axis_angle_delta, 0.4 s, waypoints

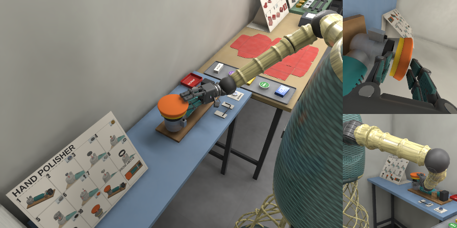R 645 -182 151, 45 89 0, 0 0 100, 48. Base. Camera 162 527 929, 44 -55 -71, -80 -59 -4

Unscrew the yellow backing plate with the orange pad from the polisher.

position: -2.4 2.0 0.0; rotation: 0.00 0.01 -1.00 27.9
base: 0.0 0.0 0.0
